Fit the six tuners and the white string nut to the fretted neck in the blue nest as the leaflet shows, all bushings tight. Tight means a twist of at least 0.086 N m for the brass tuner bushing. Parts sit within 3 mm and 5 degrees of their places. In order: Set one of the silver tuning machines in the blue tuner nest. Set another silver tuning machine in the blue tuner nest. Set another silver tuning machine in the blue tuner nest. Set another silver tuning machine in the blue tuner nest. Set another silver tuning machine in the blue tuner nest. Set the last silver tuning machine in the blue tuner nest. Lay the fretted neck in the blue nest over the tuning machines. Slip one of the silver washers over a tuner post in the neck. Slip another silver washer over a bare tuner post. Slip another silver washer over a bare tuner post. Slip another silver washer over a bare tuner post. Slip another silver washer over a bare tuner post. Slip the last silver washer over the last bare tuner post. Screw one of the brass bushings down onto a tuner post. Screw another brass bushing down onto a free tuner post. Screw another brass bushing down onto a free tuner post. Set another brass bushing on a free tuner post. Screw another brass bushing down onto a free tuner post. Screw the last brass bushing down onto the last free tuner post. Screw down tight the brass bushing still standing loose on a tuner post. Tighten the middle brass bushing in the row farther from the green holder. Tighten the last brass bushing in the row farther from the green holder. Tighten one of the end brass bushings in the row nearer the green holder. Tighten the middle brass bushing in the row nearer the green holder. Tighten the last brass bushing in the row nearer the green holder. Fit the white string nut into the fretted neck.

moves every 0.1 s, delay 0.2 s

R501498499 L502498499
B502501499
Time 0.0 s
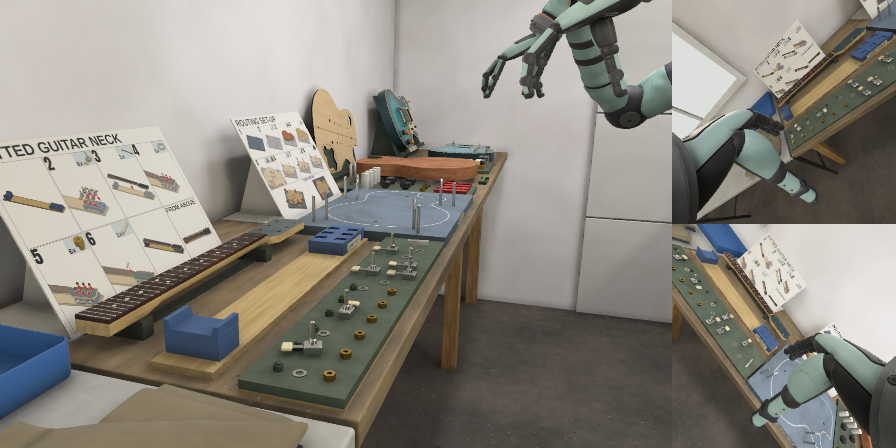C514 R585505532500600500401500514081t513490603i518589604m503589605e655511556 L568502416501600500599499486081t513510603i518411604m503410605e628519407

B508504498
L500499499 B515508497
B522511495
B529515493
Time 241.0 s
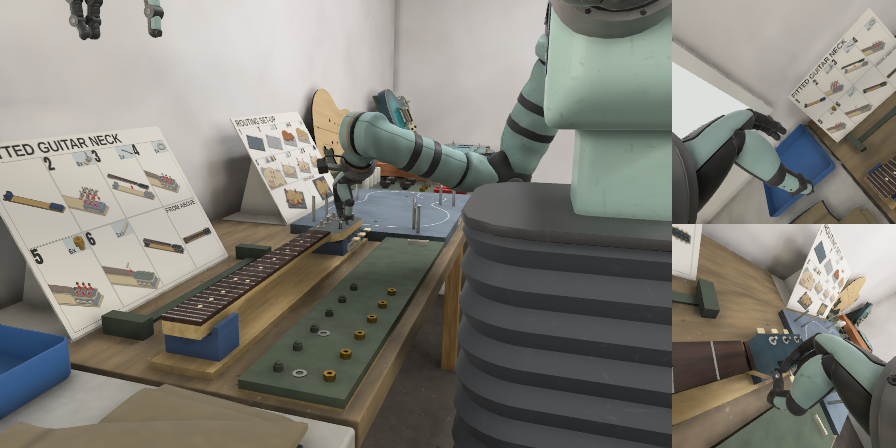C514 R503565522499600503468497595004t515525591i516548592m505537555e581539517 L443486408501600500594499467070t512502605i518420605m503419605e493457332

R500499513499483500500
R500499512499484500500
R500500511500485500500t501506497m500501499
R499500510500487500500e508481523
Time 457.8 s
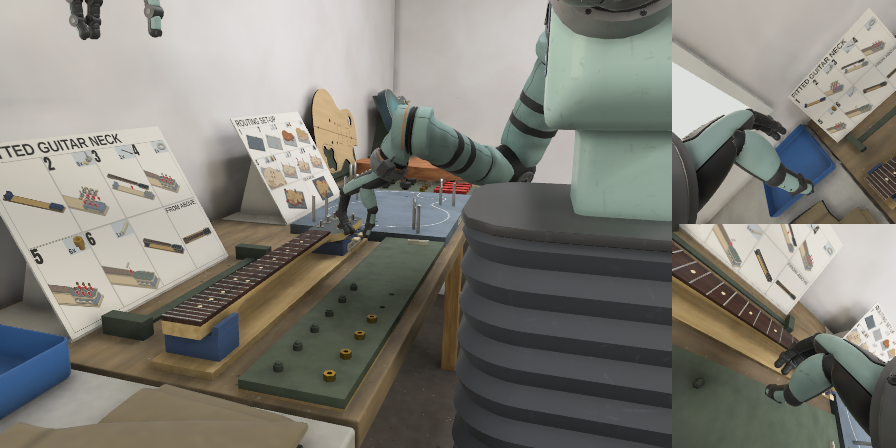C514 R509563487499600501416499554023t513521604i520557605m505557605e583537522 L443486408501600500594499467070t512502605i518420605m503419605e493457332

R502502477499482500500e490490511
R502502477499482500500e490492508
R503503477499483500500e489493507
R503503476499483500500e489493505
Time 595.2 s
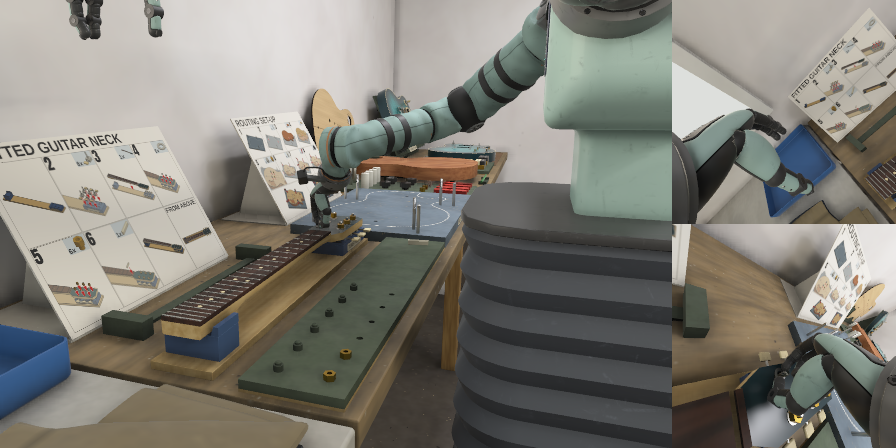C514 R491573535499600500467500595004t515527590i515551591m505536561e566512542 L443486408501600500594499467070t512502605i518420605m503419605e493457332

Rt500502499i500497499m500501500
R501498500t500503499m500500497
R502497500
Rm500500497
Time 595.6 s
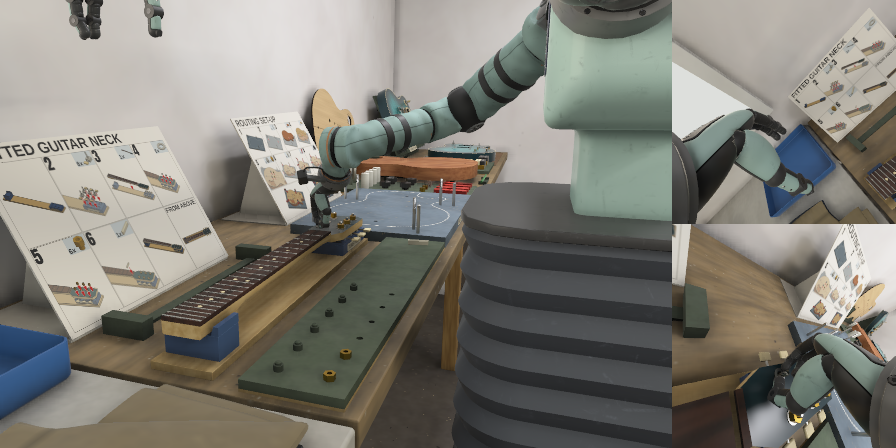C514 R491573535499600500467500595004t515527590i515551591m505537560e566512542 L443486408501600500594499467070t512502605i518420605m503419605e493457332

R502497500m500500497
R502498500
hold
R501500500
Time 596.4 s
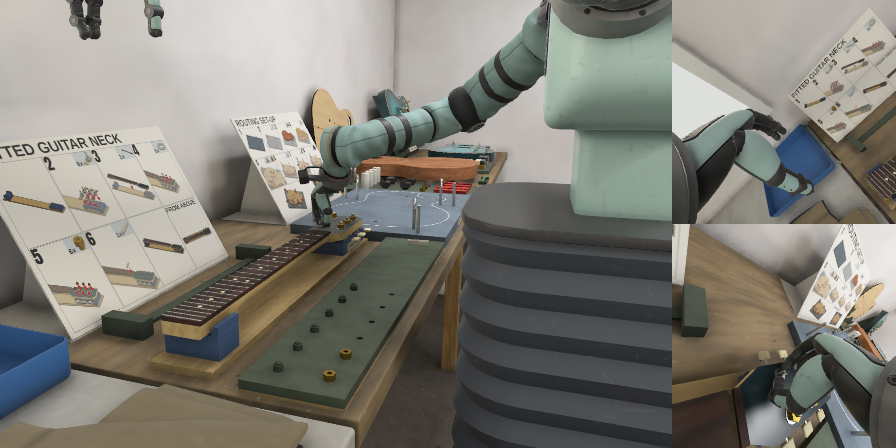C514 R492573535499600500467500595004t514527591i515551591m505537556e567512542 L443486408501600500594499467070t512502605i518420605m503419605e493457332

Ri500497499
hold
R501498501t500502499
hold
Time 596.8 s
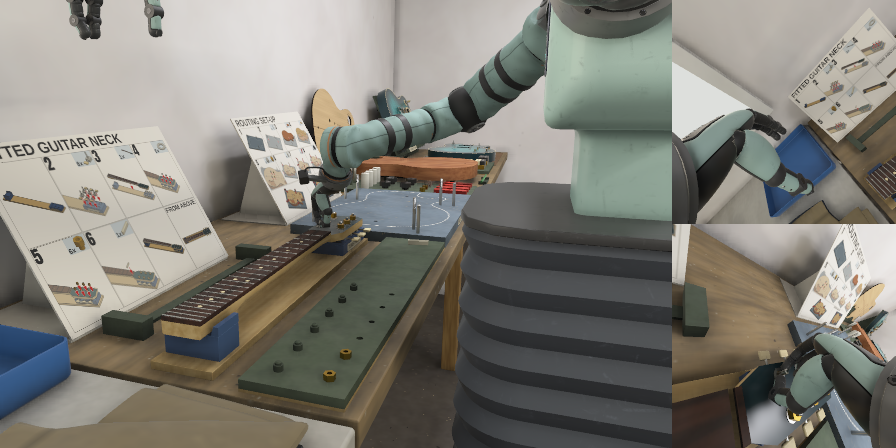C514 R492573535499600500467500595002t514529590i515550591m505537556e567512542 L443486408501600500594499467070t512502605i518420605m503419605e493457332

R501497500t500501500
R501497500t500498501i499502501m500500505
Ri499503501
R501499501t500498501m500500505
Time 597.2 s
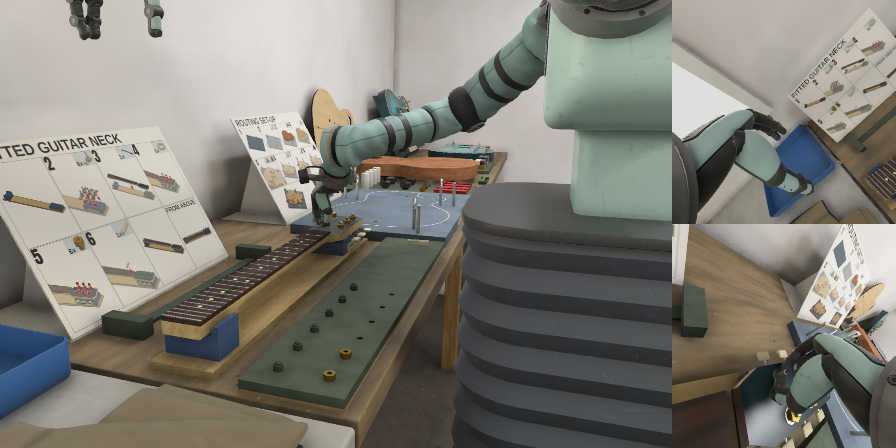C514 R492572535499600500467500595000t514530590i515548591m505536557e567511543 L443486409501600500594499467070t512502605i518420605m503419605e493457332

Rt500499501i500501500m500500502
R501500500m500500502
hold
Rt500501500
hold
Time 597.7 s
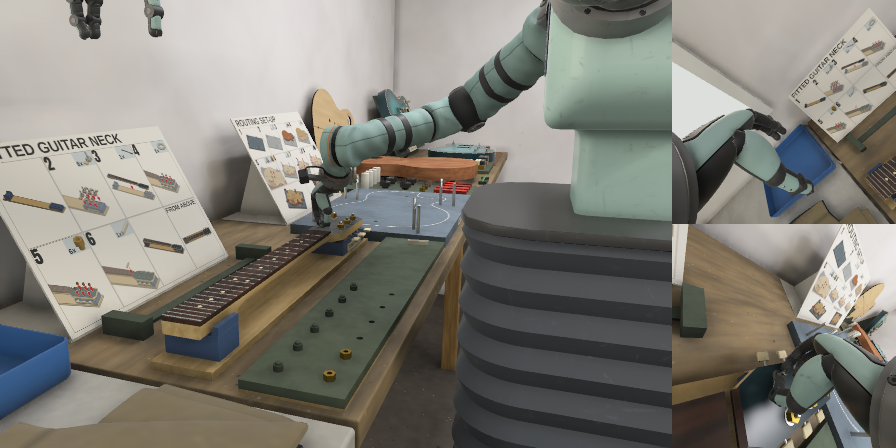C514 R492573535499600500467500595002t514529590i515551592m505536562e567512543 L443486408501600500594499467070t512502605i518420605m503419605e493457332

hold
R501498500e498497501
R501497500t501496501i500503500
R501497499t500492500i499506500
Ri499506500
hold
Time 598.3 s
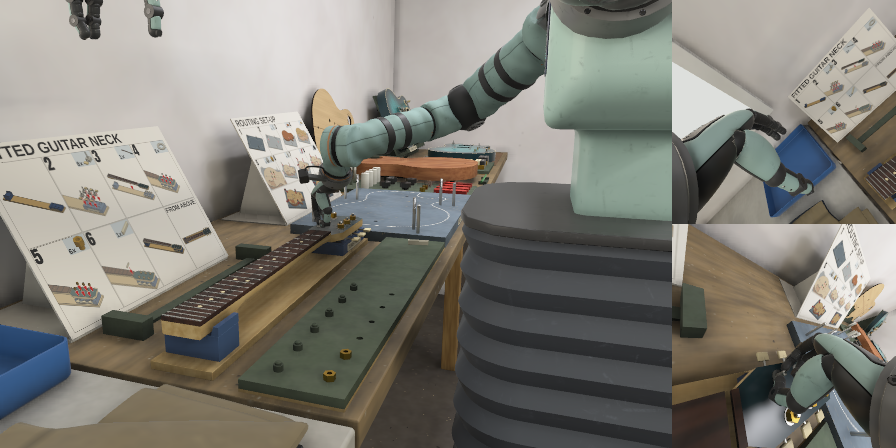C514 R492572535499600500467500595004t515527591i515552592m505536563e566511543 L443486408501600500594499467070t512502605i518420605m503419605e493457332

hold
R501499499
R501500499
R502501500
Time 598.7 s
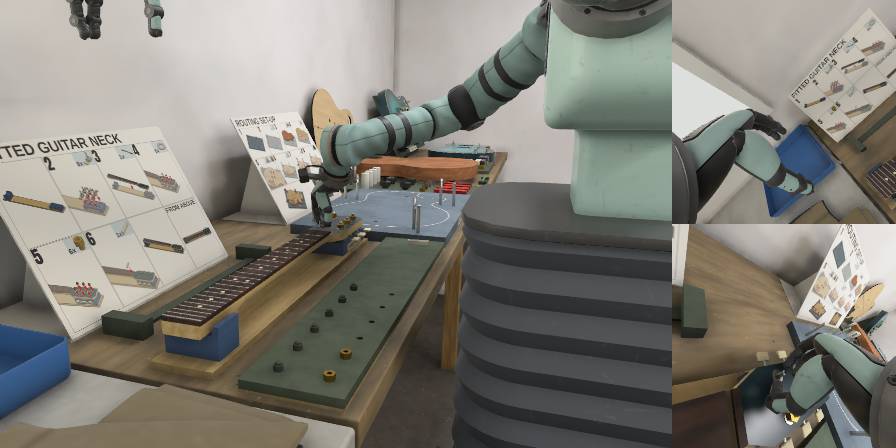C514 R492572535499600500467500595013t514521590i514557592m505536563e566511543 L443486408501600500594499467070t512502605i518420605m503419605e493457332

hold
R501499500
hold
hold
Rt500501500i500499500
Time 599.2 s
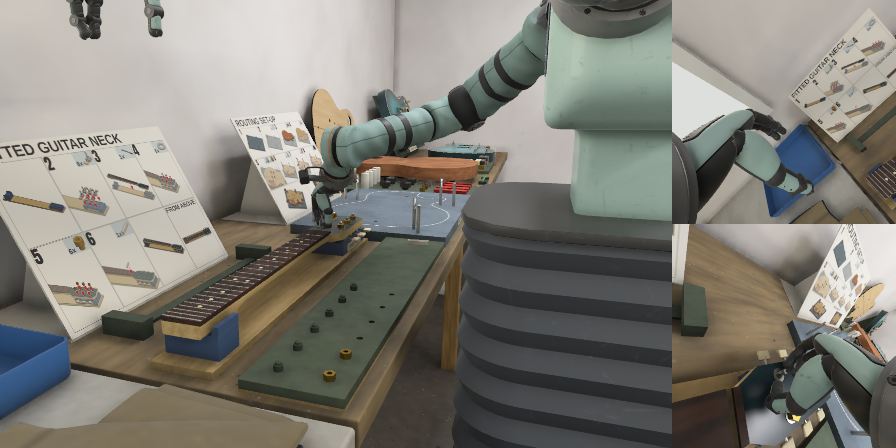C514 R492573535499600500467500595013t514521590i514557591m505536563e566511543 L443486408501600500594499467070t512502605i518420605m503419605e493457332

Rt500503499i500497499m500500498
R501499501t500501500i500499500m500501500
Rt500503499i500497499m500500498
Rt500500501i500499500m500500501
Rt500502499i500497499m500500499
Rt500500501i500501501m500500501
R500498500
Rt500499501
hold
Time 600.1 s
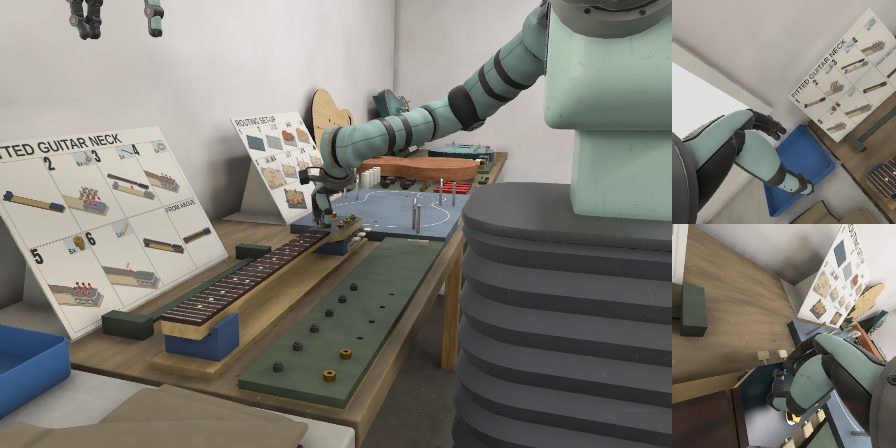C514 R492573535499600500467500595009t514524590i515554591m505536562e566511543 L443486408501600500594499467070t512502605i518420605m503419605e493457332

hold
Rt500501500i500499500
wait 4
Ri500498499
Rt500502499i500497499m500500498
Rt500501500i500499500m500500501
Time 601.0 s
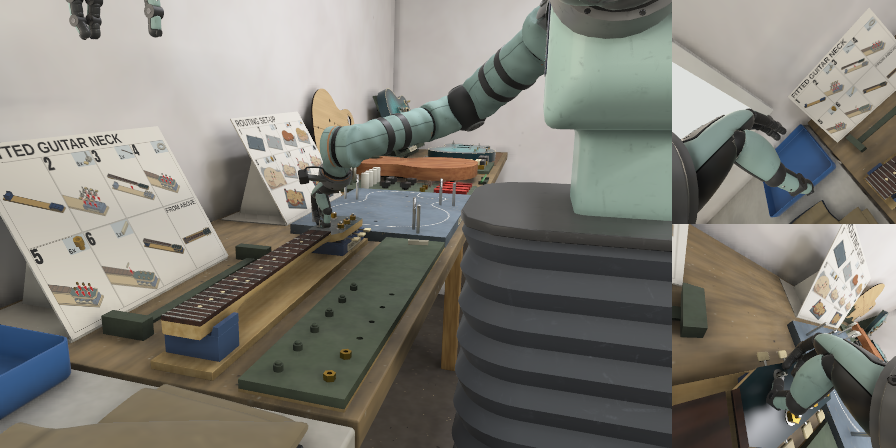C514 R492573535499600500467500595008t514525591i515554592m505536562e566511543 L443486408501600500594499467070t512502605i518420605m503419605e493457332

Ri500501501m500500501
hold
Ri500501500
hold
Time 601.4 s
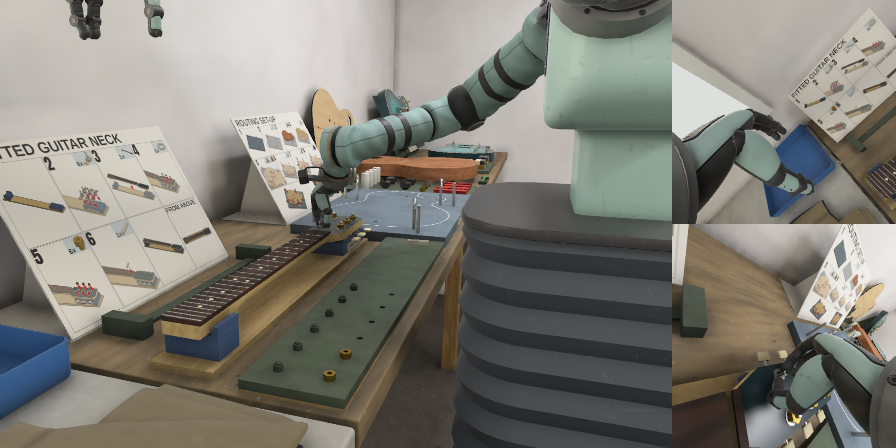C514 R492573535499600500467500595007t515526591i515554592m506536563e566511543 L443486408501600500594499467070t512502605i518420605m503419605e493457332

Rt500499500
hold
R502497500t500497500i500502500
R502495500t500498500
R501493499500499500500t500497500i500503500
R501490498500498500500
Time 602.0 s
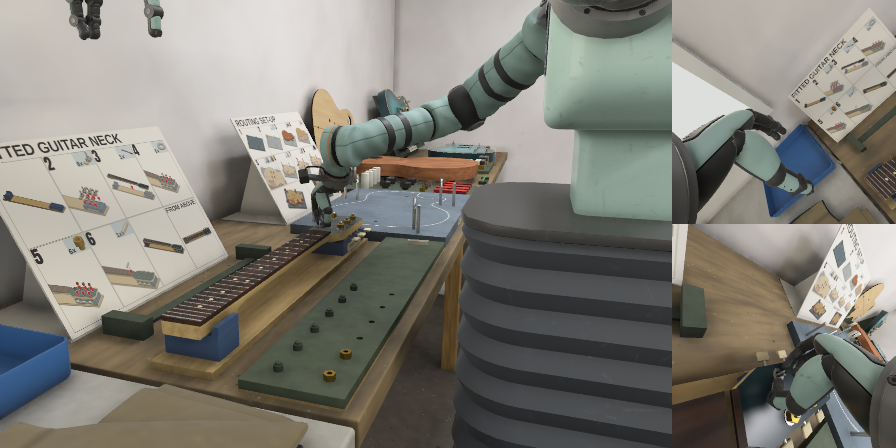C514 R492572535499600500467500595010t514524591i515555592m506536563e567511543 L443486408501600500594499467070t512502605i518420605m503419605e493457332

R501488495500496500500t500497500i499502500
R502488490500493500500t500498500
R503489482500490500500t499497500i499502500
R503492473500486500500t500498500i500502500
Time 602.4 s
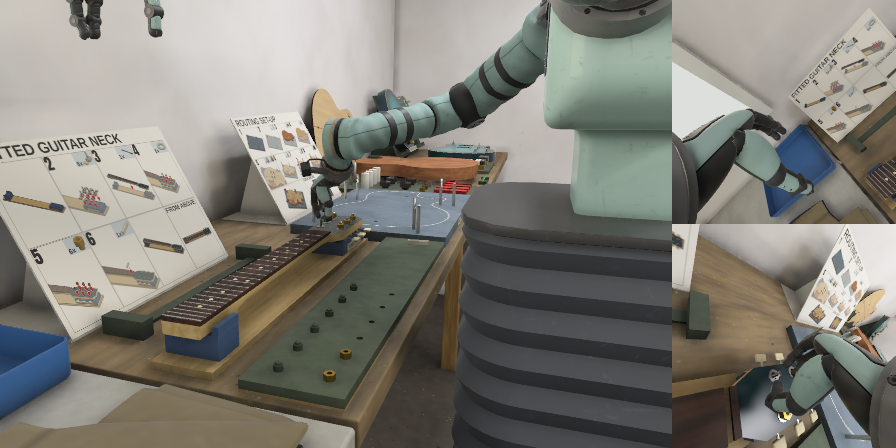C514 R492568533499600500461500592013t514521591i514557592m506536563e567509544 L443486408501600500594499467070t512502605i518420605m503419605e493457332

R504495466500484500500t500497500i500503500
R504497462500483500500t500498500e496502497
R504498460499483500500t500497500i500503500e494502496
R504497459499483500500e493503494
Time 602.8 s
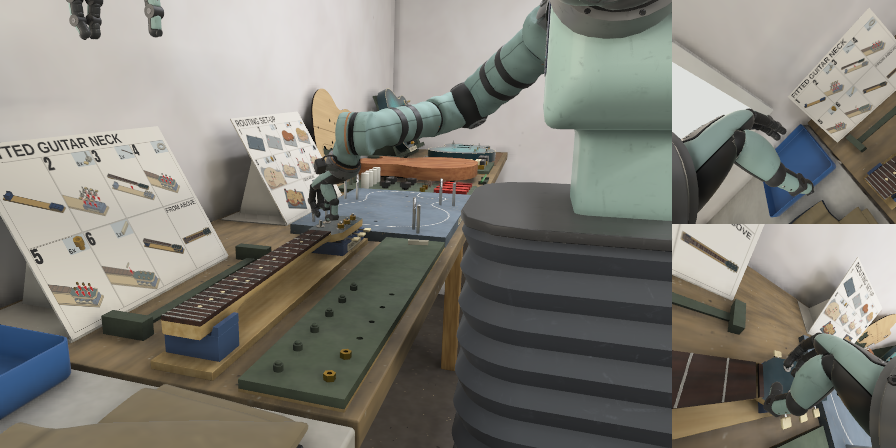C514 R493566519499600501440499580018t514518590i514560592m506536563e567510544 L443486408501600500594499467070t512502605i518420605m503419605e493457332

R504497459500482500500t499497500i499503500e492504493
R504498460500482500500
R504498460499483500500t499497500i499503500
R504498460499483500500t500498500i500502500
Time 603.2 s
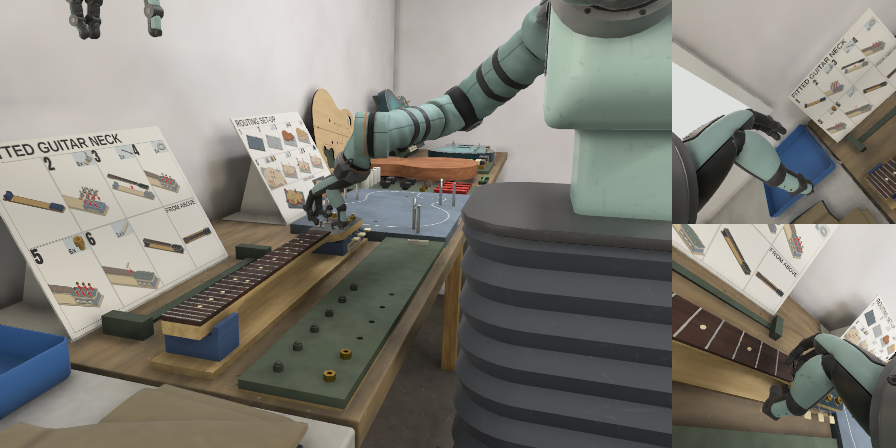C514 R495565500499600500421499561022t513515590i513563592m506536563e564512541 L443486408501600500594499467070t512502605i518420605m503419605e493457332

R504499460500482500500t500498500i500502500
R504499459500482500500e486502489
R505501459499483500500e485501488
R505502460499483500500
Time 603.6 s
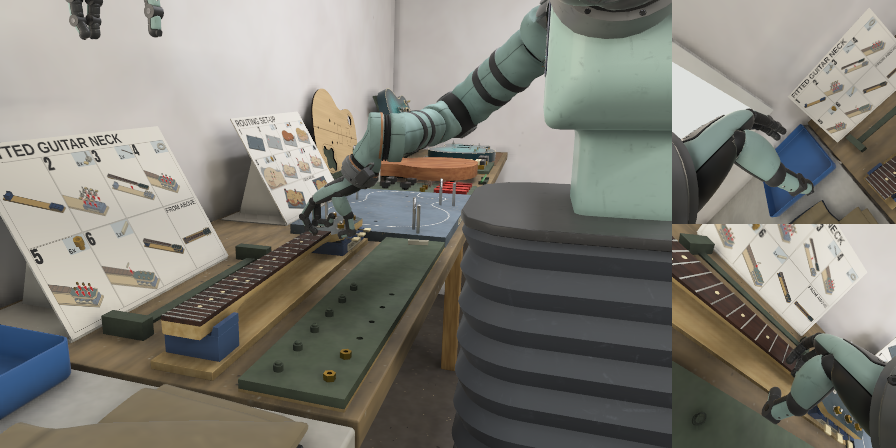C514 R496565482499600500407499538025t513513591i513566592m506536563e559514536 L443486408501600500594499467070t512502605i518420605m503419605e493457332

R504502460500483500500t500499500i500501500
R504502461500483500500
R505502461499482500500
R505502460499482500500e484499484
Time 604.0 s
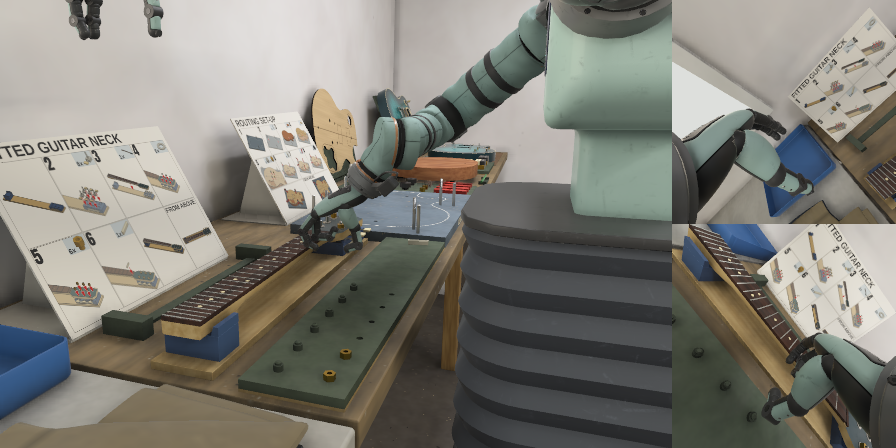C514 R498567464499600500401499512026t513512591i513566592m506536563e552516529 L443486408501600500594499467070t512502605i518420605m503419605e493457332

R505503460499483500500e483498482
R504503461499483500500e484498481
R504502461499482500500t500499500i500501500e484498480
R505502460499482500500e484498478
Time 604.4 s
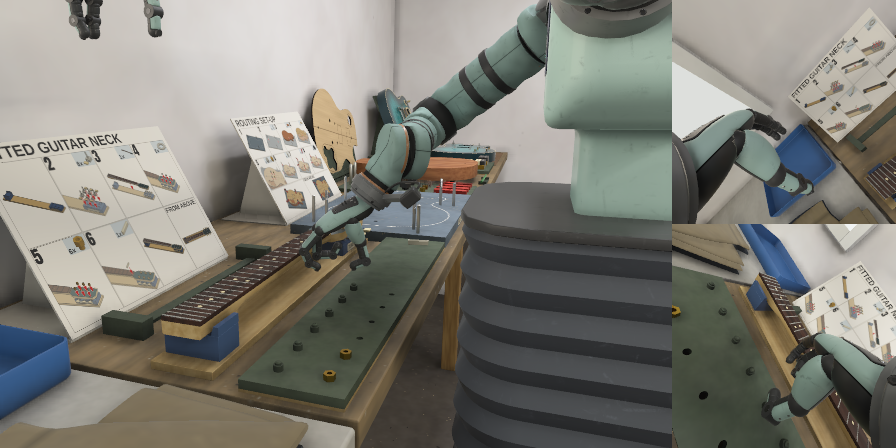C514 R499569445499600500401499485027t513512591i513567592m506536563e545516520 L443486408501600500594499467070t512502605i518420605m503419605e493456332

R505502460500483500500e484497477
R504501461500483500500
R504502462499483500500
R504503463499483500500
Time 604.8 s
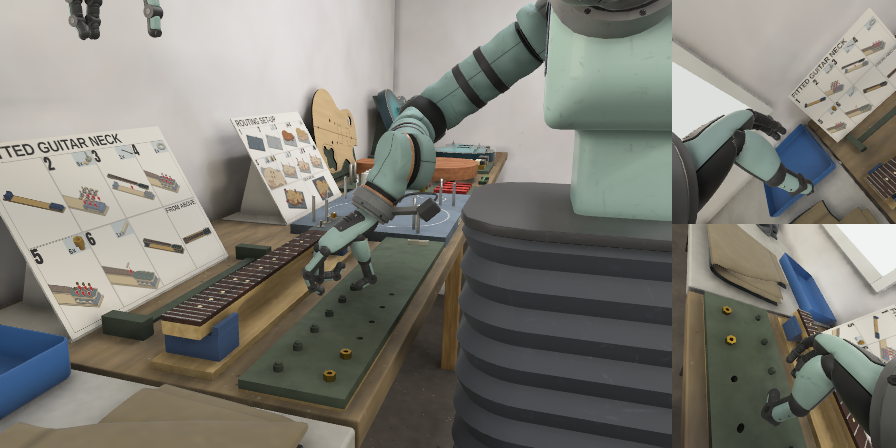C514 R501570427499600500409500459028t513511591i513567592m506536563e538515509 L443486408501600500594499467070t512502605i518420605m503419605e493457332

R504502469499485500500
R503502478499487500500
R502503486499490500500
R502502493500494500500
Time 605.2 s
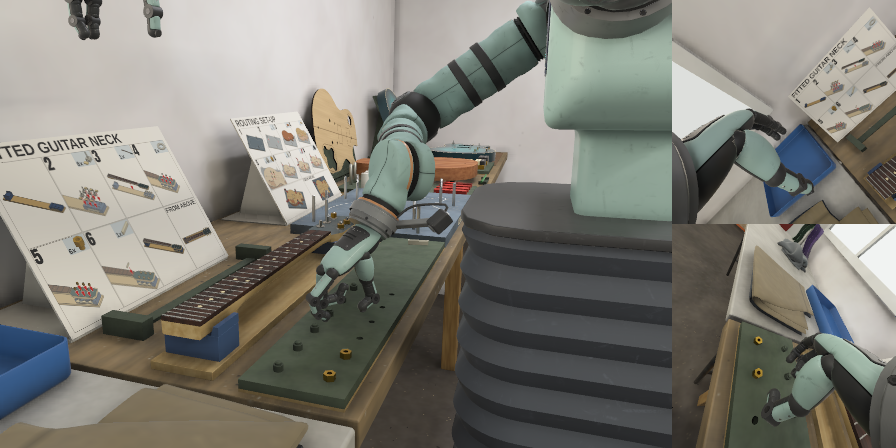C514 R502572413500600500421500439028t513511591i513567592m506536563e534513500 L443486408501600500594499467070t512502605i518420605m503419605e493457332

R502500498500497500500
R502499500
hold
hold
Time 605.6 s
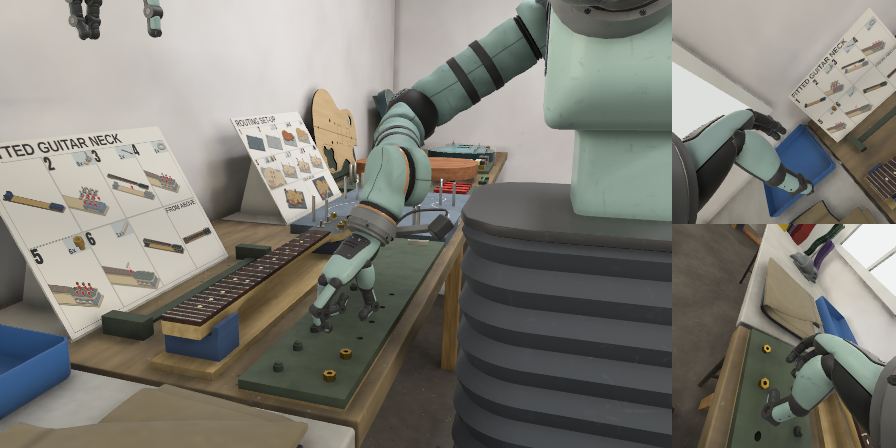C514 R503573411500600499425500434028t513511591i513567592m506536563e533513498 L443486408501600500594499467070t512502605i518420605m503419605e493457332

hold
hold
R501499501
R501499502
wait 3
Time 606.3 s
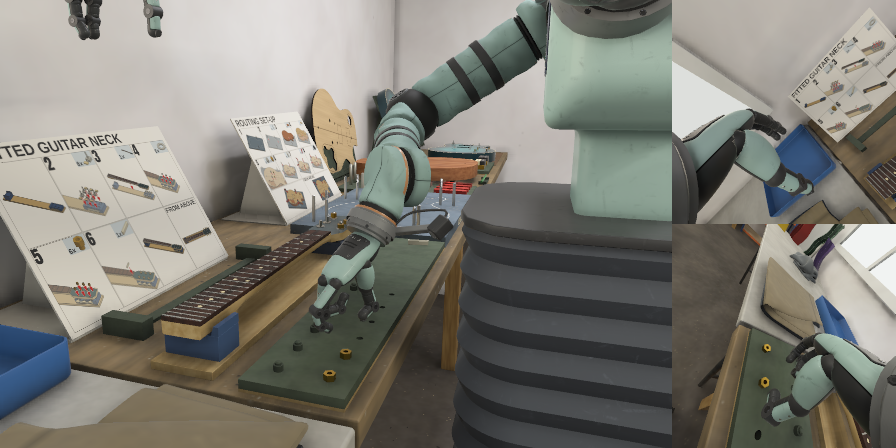C514 R502573411500600499425500434028t513511591i513567592m506536563e533513499 L443486408501600500594499467070t512502605i518420605m503419605e493457332

Rt500499501i500501501
Rt501496506i500506507m499501509
Rt501489512i502514513m498512529
Rt499483512i505519511m499531540
Rt500483507i504513506m501549533
Ri505504501m501538515
Rt499495499i503502500m501527502
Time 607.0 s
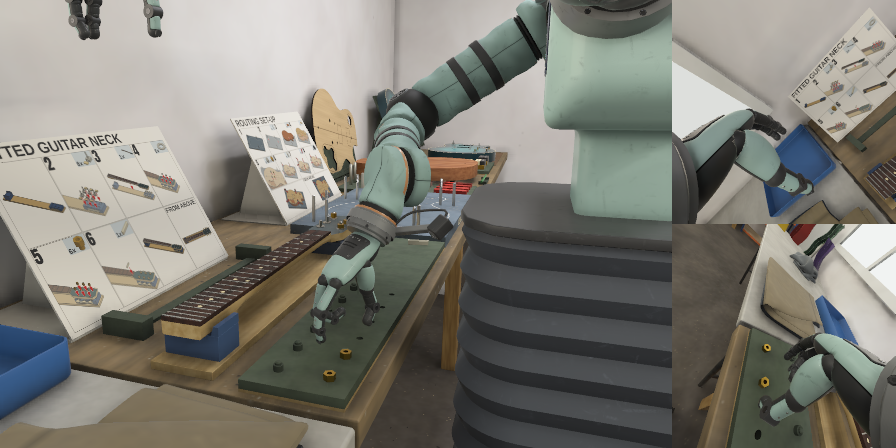C514 R502573411500600499425500434059t514498604i516586605m504553598e533513499 L443486408501600500594499467070t512502605i518420605m503419605e493457332

hold
hold
hold
R502499500t500502501i500498501m500498500
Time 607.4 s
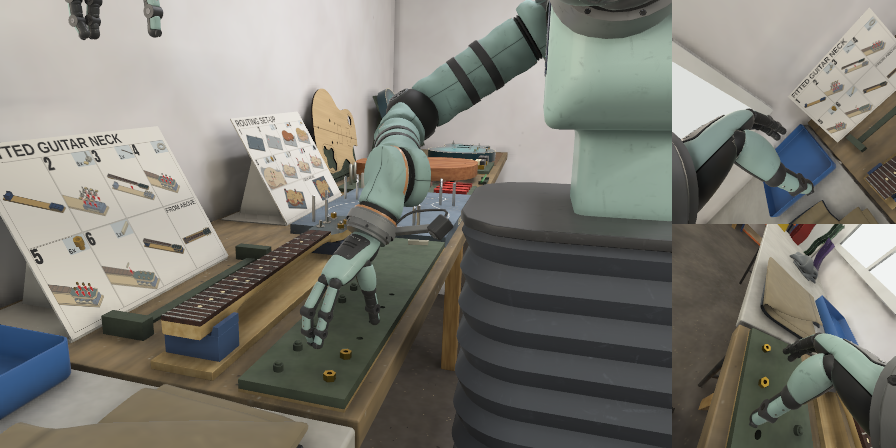C514 R502573411500600499425500434081t513490603i520589604m505588605e533513499 L443486408501600500594499467070t512502605i518420605m503419605e493457332

R502500500t500507501i500495501m500497500
R501502501t500509501i500493501m500491500
R501503501t500510500i500492500
R502503501t500511500i500490500m500489500
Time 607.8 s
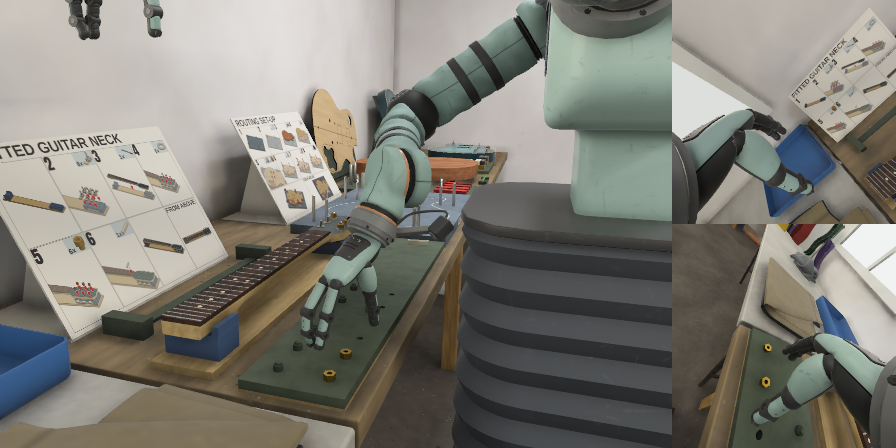C514 R503574411500600499425500434076t513496604i520584605m505586605e534513499 L443486408501600500594499467070t512502605i518420605m503419605e493457332

R502504501t500512500i500488500m500488500
R501504500t500513500i500488500m500488500e499499498
R501503500t500512500i500488500m501488500
R501502500t500511500i500488500m501488500
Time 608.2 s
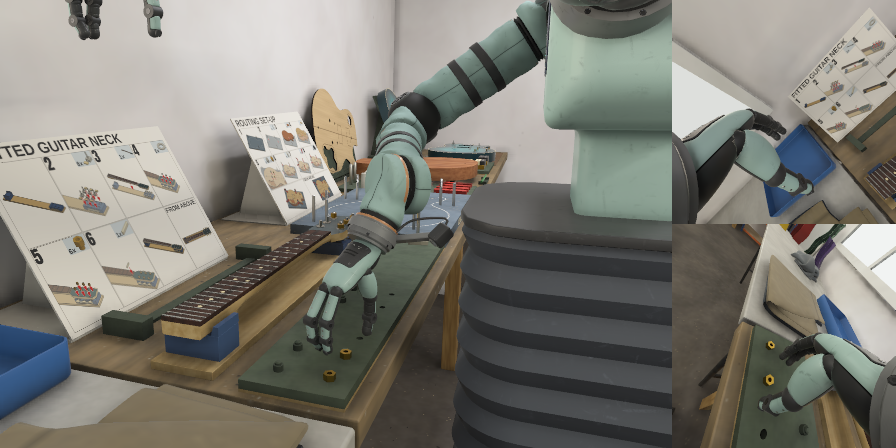C514 R503577411500600500425500434050t513509604i520571605m505572605e534514498 L443486408501600500594499467070t512502605i518420605m503419605e493457332

Rt500499500i500498500m500497500
Rt500504500i500498500m500498500
Rt500499500i500497500m500498500
R501499501t500504500i500495500m500495500
Rt500504500i500496500m500495500
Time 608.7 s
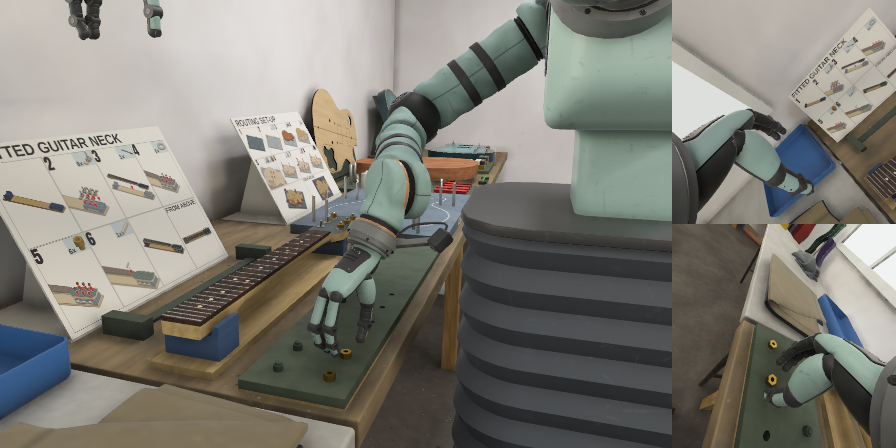C514 R503578411500600499425500434034t513516605i520563605m505563605e534514498 L443486408501600500594499467070t512502605i518420605m503419605e493457332

Rt500504499m500499499
Rt500502500i500497500m500498500
Ri500499500m500499500
R501500500t500504500i500498500m500497500
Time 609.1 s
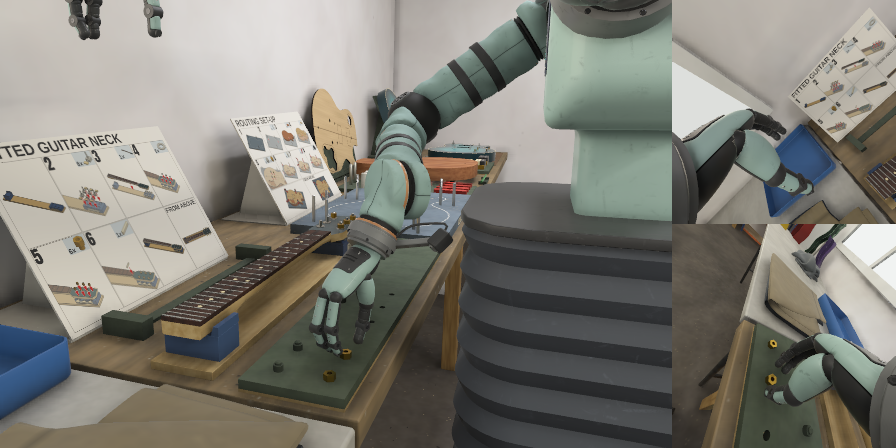C514 R503578411500600499425500434025t513521604i520558605m506559605e534514498 L443486408501600500594499467070t512502605i518420605m503419605e493457332

R502502500t500501500i500498500m500499500
R502504501t500502500m500499500
R501504501t500505499i500496499m500497499
R501503501t500501500i500499500m500499500
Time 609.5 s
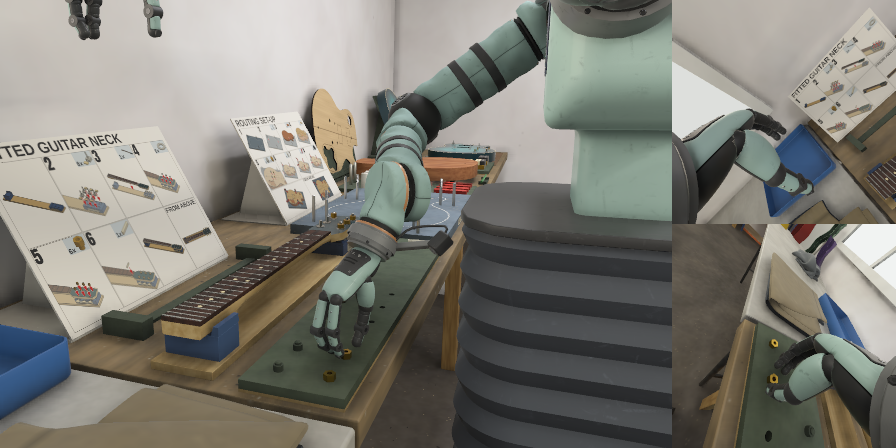C514 R503579411500600500425500434021t513522604i520555605m505557605e534515498 L443486408501600500594499467070t512502605i518420605m503419605e493457332

Rt500505499i500498499m500498499
R501500501t500499501i500502501m500500501
Ri500501500
R502499500
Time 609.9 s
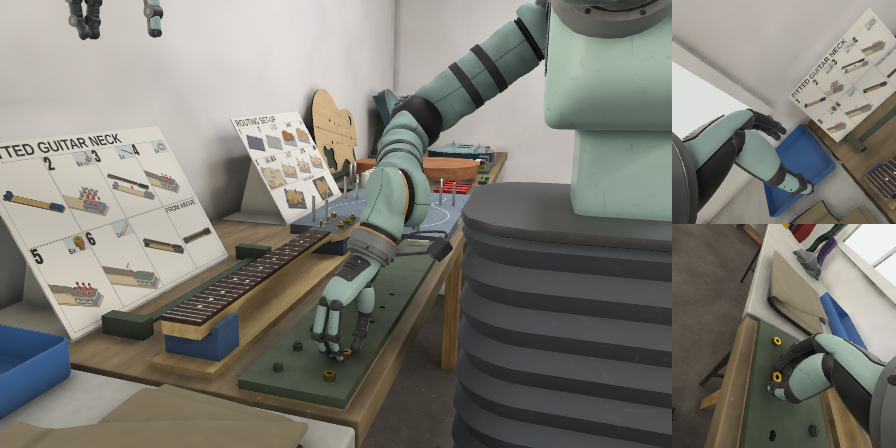C514 R503580411500600499425500434016t513526604i520553605m505555604e535515497 L443486408501600500594499467070t512502605i518420605m503419605e493457332

Rt500498500
Rt500505500i500496500m500495500
hold
Ri500496500m500495500
Rt500506500i500495500m500494500
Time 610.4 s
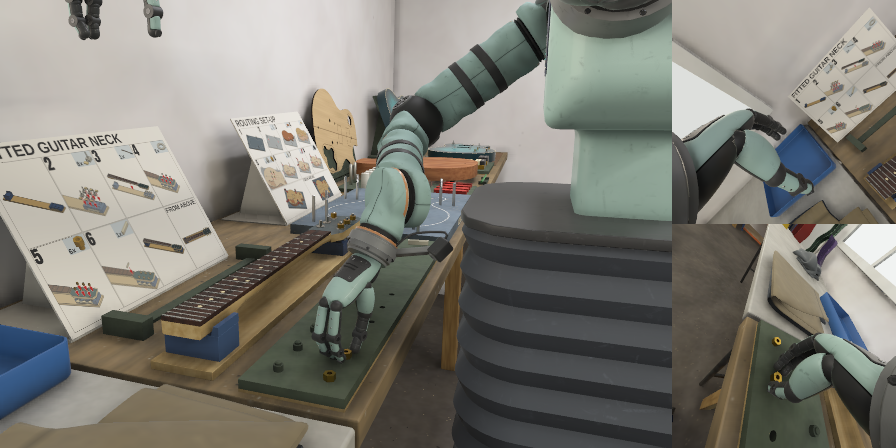C514 R503580411500600500425500434013t512527605i520552605m506552606e535515497 L443486408501600500594499467070t512502605i518420605m503419605e493457332

Rt500506500i500495500m500499500
Rt500501499i500495500
Rt501505498i500499499m500497498
Rt501510497i499498499m500494498
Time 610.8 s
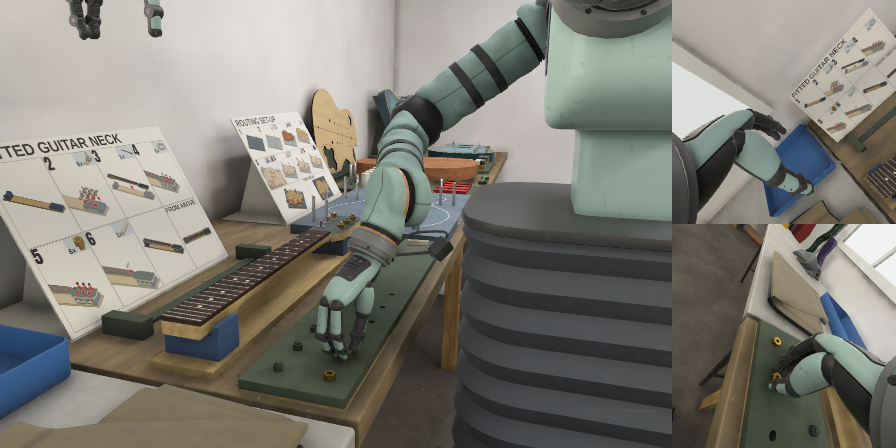C514 R503580411500600500425500434008t512528606i520548606m506551606e535515497 L443486408501600500594499467070t512502605i518420605m503419605e493457332

Rt501512496i499498498m499493497
Rm499494498
R501499501i500497499
R500498501
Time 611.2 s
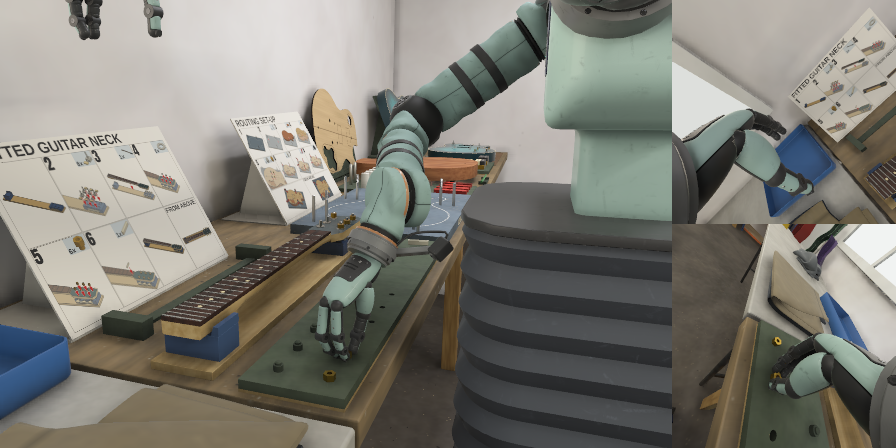C514 R503580411500600500425500434006t513530605i520548605m505550606e535515497 L443486408501600500594499467070t512502605i518420605m503419605e493457332

R500496500i499496499
R501494500
R501494500
R501493500
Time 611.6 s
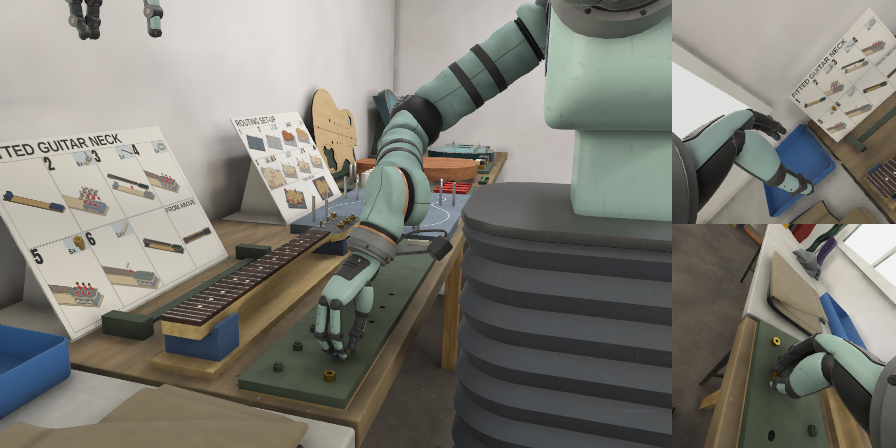C514 R503579411500600499425500434006t513531604i520549605m505549606e535515497 L443486408501600500594499467070t512502605i518420605m503419605e493457332

R502491501t500508497i499495498
R502491501
R501491500
R501491500
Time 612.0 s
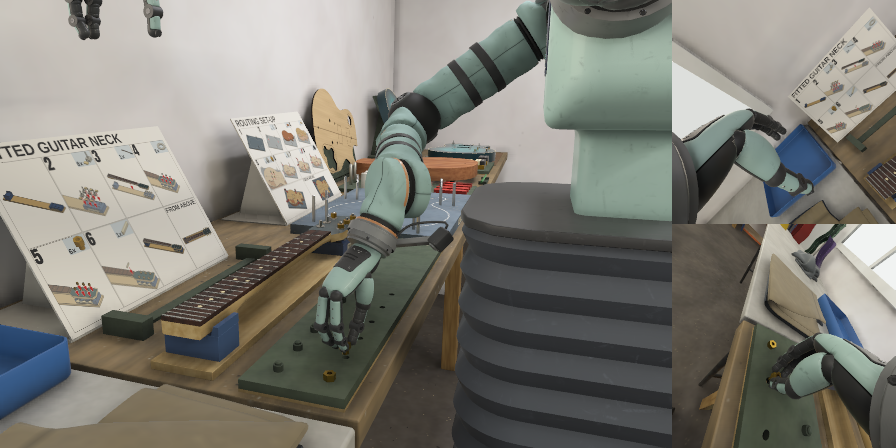C514 R503576411500600500425500434006t513530604i520548605m505549606e534514498 L443486408501600500594499467070t512502605i518420605m503419605e493457332

R501493501
hold
hold
hold
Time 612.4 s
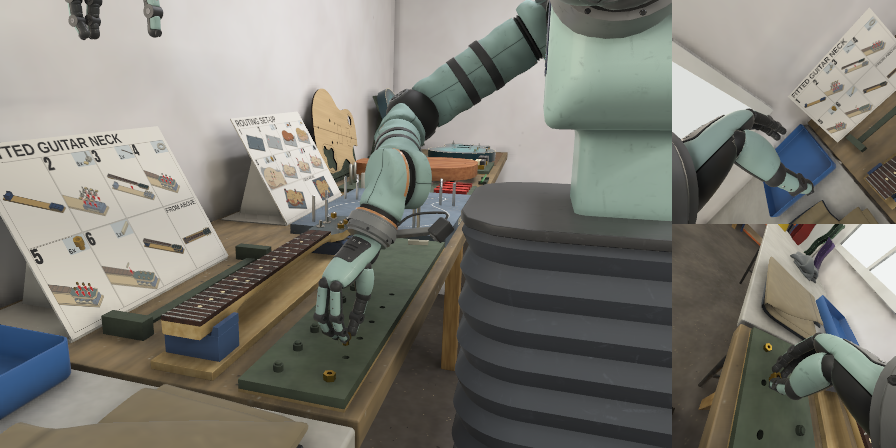C514 R503574411500600499425500434006t513530604i520548605m505549606e533513499 L443486408501600500594499467070t512502605i518420605m503419605e493457332

R502498501
R502498503
R502498506500499500500
R503498509500498500500
R504497512500498500500
R505497515500497500500
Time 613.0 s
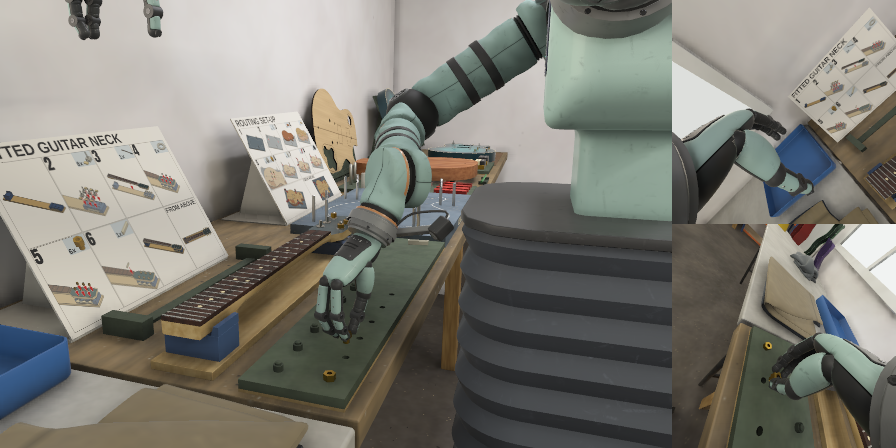C514 R503574413500600499426500433006t513530604i520548605m505549606e534512501 L443486408501600500594499467070t512502605i518420605m503419605e493457332

R506497517500497500500
R505496519500497500500e500491518
R505496520500496500500e500489519
R506497520500496500500e502490519
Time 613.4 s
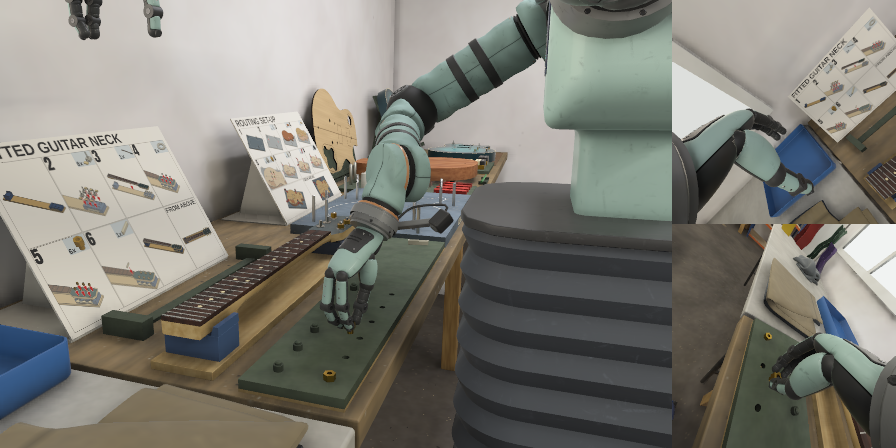C514 R505573420500600499428499430006t512530604i520548605m505549606e534510509 L443486408501600500594499467070t512502605i518420605m503419605e493457332

R506497520500496500500
R506496521500496500500
R506496521500496500500
R506497520500496499500
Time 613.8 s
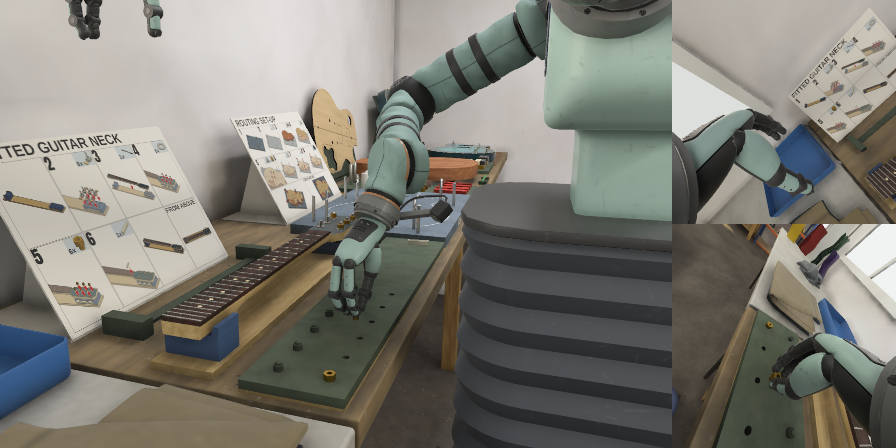C514 R507572428499600499433499426006t512530604i520548605m505549606e536506518 L443486408501600500594499467070t512502605i518420605m503419605e493457332

R506497520500496499500
R505497520500496500500
R505497521500496500500
R506497521500496500500
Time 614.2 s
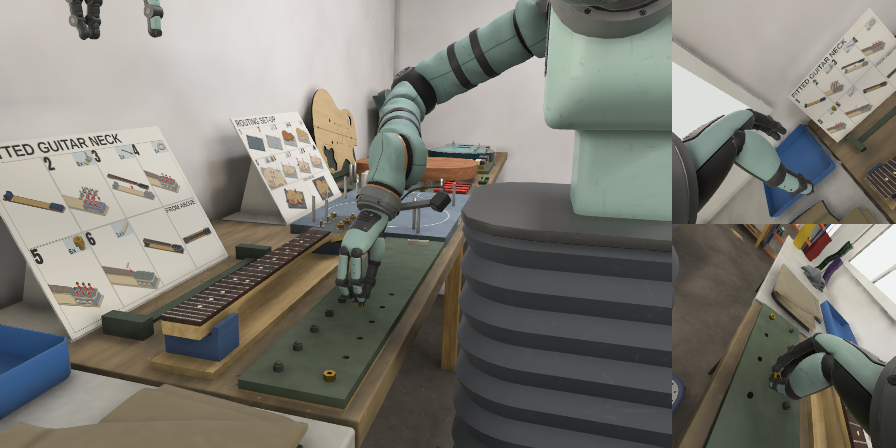C514 R509571438500600499438499421006t512530604i520548605m505549606e538501526 L443486408501600500594499467070t512502605i518420605m503419605e493457332

R505497520501497500500
R505496520500497500500t500508498m500494497
R505496521500496500500
R505497521500496500500
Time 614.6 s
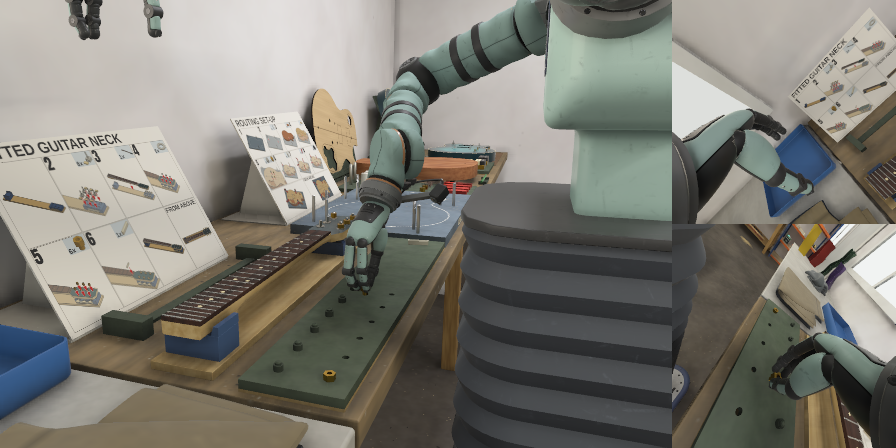C514 R511570447500600499443499418006t512530604i520548605m505549606e542496533 L443486408501600500594499467070t512502605i518420605m503419605e493457332

R505497521500496499500
R505497521500496499500
R504497520500496500500
R504496520501496500500
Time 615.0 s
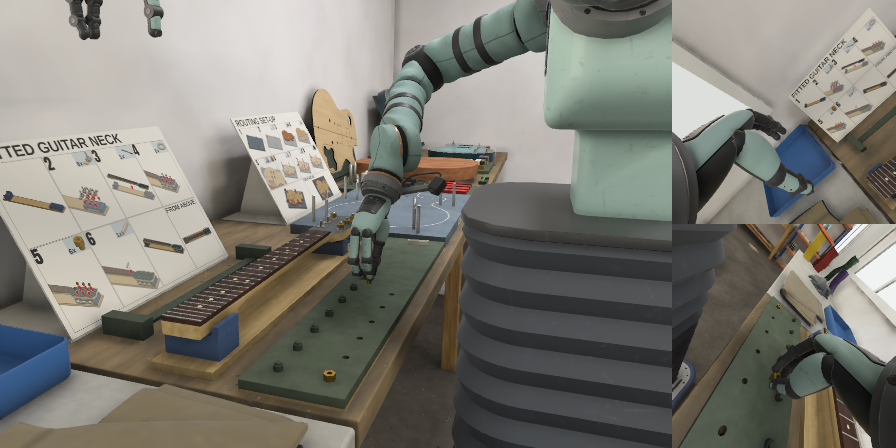C514 R513569456500600499447499415006t512530604i520548605m505549605e545489539 L443486408501600500594499467070t512502605i518420605m503419605e493457332

R505496521500496500500
R504496521500496500500
R504497520500496500500
R504497520500496499500
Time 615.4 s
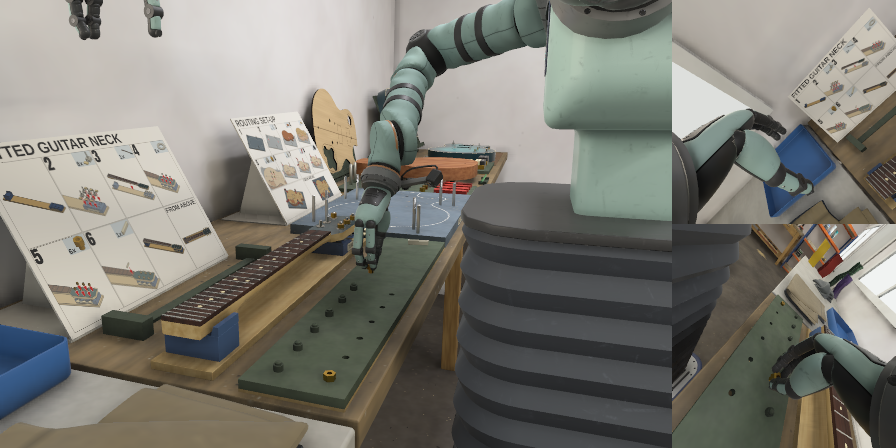C514 R514568465500600499453499412006t512530604i520548605m505549605e547481543 L443486408501600500594499467070t512502605i518420605m503419605e493457332

R504497520501496499500
R505497520501496500500
R505497520500496500500
R505497520500496500500
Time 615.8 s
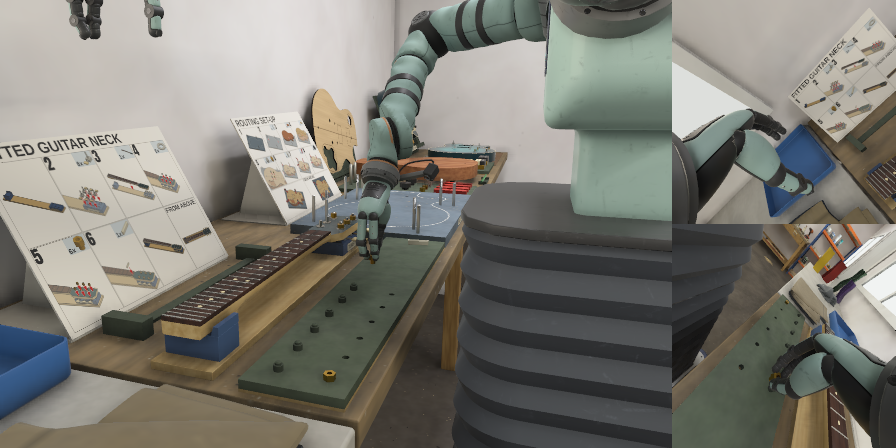C514 R515567474500600499458499409006t512530604i520548605m505549605e548472545 L443486408501600500594499467070t512502605i518420605m503419605e493457332

R505497520500496500500
R504496520500496499500
R504496520501496499500
R504497520501496500500
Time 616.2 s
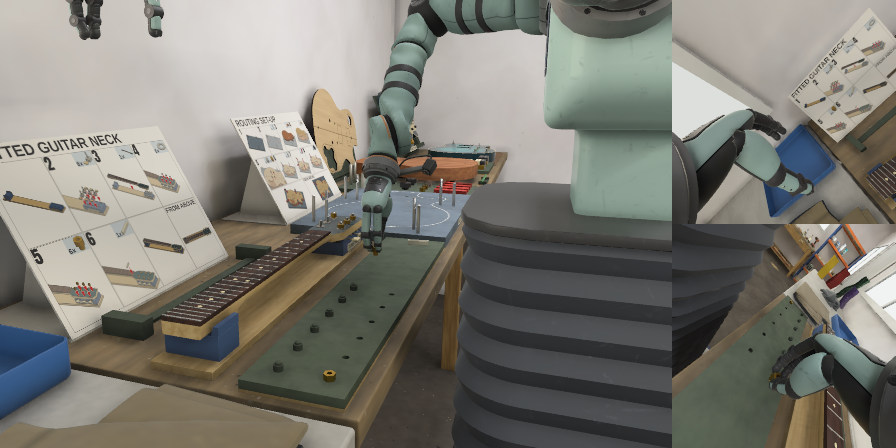C514 R517566483499600499464499407006t512530604i520548605m505549605e545461543 L443486408501600500594499467070t512502605i518420605m503419605e493457332

R504497519500496500500
R505497518500497499500
R505497517501497499500
R504497516501497500500e501494499
